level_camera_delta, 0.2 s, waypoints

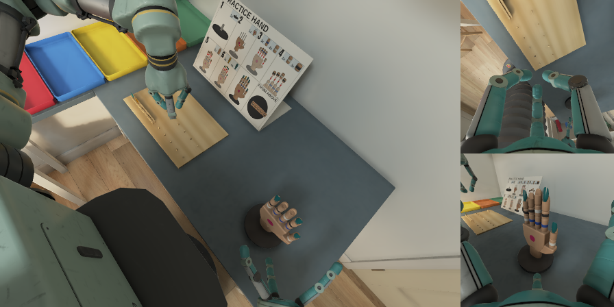R 178 526 33, 16 0 99, 86 50 -14, 142, tips 0 -109 127, 96 55 129, -96 55 129. L -102 483 385, 0 100 -1, 76 0 65, 22, tips 0 19 146, 17 -9 146, -16 -9 146. Base. Camera 690, 10 88 46, 99 -11 0

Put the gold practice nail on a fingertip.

R500500500t500500500i500500500m500500500 L459513541501500500501t500500500i500500500m500500500 B500500500
